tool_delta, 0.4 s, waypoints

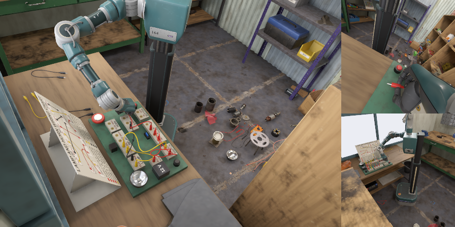R -103 972 857, -12 98 16, 81 0 58, 0, tips 17 35 106, 19 56 108, 6 45 63, -10 42 57, -22 41 51. Base. Camera 1791, 10 74 67, 99 -14 0

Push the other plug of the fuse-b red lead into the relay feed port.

R532519454498507507501t501509496i502491495m500500500r499501499l501499501 B500500500
